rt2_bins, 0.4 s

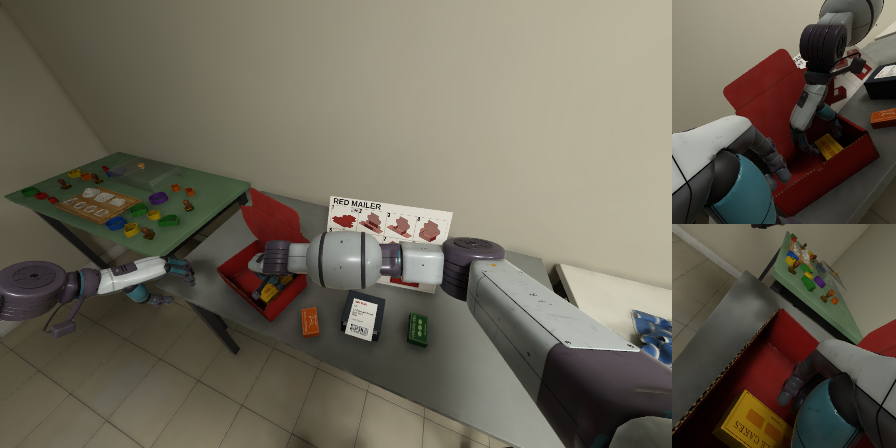R 609 227 842, 14 -10 -99, 60 80 0, 57, tips 22 13 153, 30 91 155, 6 91 155. L 496 438 965, 19 -16 -97, -74 63 -25, 42, tips 21 -27 153, 30 -90 155, 6 -89 154. Base. Head 0 42. Camera 157 0 1516, 74 0 -67, 0 -100 0

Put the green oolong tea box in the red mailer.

0 120 126 158 128 128 128 89 127 126 128 128 135 128 128 136 128 128 128 128 128 128 128 164 128 128 128 128 128 128 128 128 128 128 128 128 128 128
